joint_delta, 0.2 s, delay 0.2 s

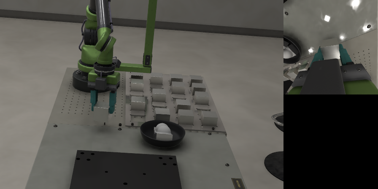R joints 0 23 9 111 -18 52 11, 393 55 77, 3 2 -100, -24 -97 -3, 50. Camera 1815 90 733, -92 6 -39, 3 100 8

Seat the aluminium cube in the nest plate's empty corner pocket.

R401436550602506446584490
